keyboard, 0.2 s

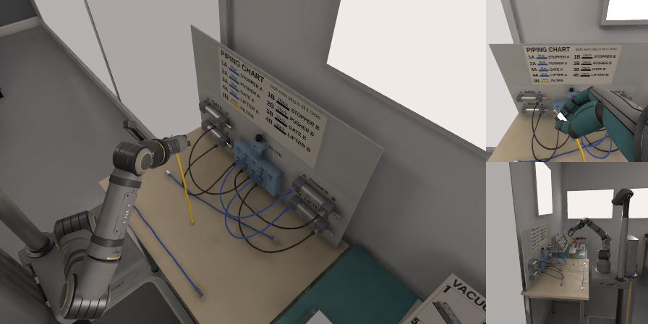R -186 654 634, -27 71 64, 93 3 36, 8, tips 13 29 104, 19 50 105, 4 50 104. Base. Camera 1058, 0 75 66, 100 -1 0

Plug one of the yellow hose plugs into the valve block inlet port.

> d15 s23 e3 x8
